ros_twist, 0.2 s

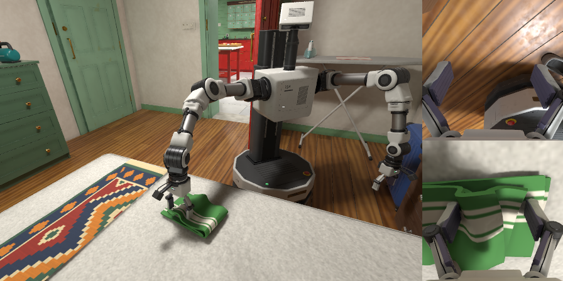R 497 -753 539, 8 -7 -99, -81 -58 -2, 80. L 563 248 407, 0 0 -100, 0 -100 0, 96. Camera 1101 -828 1122, -85 29 -45, 33 94 -3

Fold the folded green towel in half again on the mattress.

right_twist: {linear: {x: -0.016, y: -0.019, z: 0.110}, angular: {x: 0.11, y: -0.14, z: 0.00}}
right_gripper: {position: 0.076}
left_twist: {linear: {x: 0.001, y: -0.002, z: 0.000}, angular: {x: 0.00, y: 0.00, z: 0.00}}
left_gripper: {position: 0.096}
